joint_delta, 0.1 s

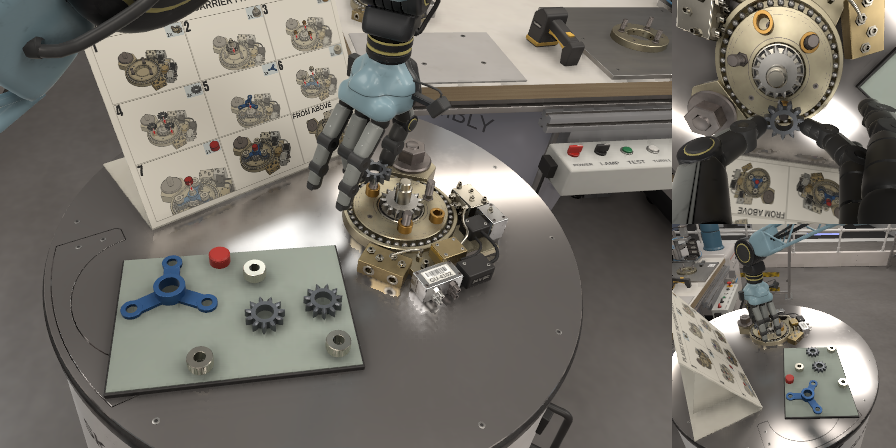R joints -26 54 34 70 -31 64 -158, 655 585 83, 1 1 -100, -76 -65 -1, 39, tips 0 -33 176, 30 95 177, 0 29 178, -30 95 177. Torso joints 624. Base. Camera 508 -99 584, 10 73 -67, 99 -8 7

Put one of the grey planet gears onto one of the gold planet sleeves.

R499503500498499500498484t500512497i500501500m500482495r500501500
